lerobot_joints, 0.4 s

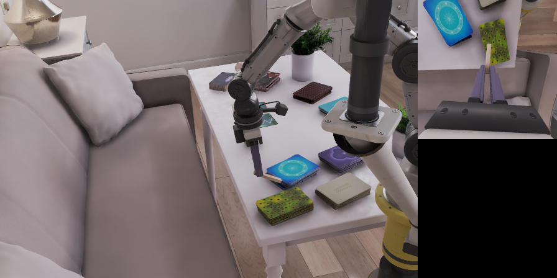R joints -11 15 28 98 -5 45 -24, 366 56 125, -11 -8 -99, -62 78 1, 10. Camera -111 901 811, 51 -69 -52, -83 -55 -8
{"j1.pos": -10.8, "j2.pos": 15.3, "j3.pos": 28.3, "j4.pos": 98.4, "j5.pos": -4.5, "j6.pos": 45.0, "j7.pos": -24.2, "grip.pos": 12}

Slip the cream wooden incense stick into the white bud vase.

{"j1.pos": 5.4, "j2.pos": 9.0, "j3.pos": 29.4, "j4.pos": 100.8, "j5.pos": 11.0, "j6.pos": 34.1, "j7.pos": -50.2, "grip.pos": 0}
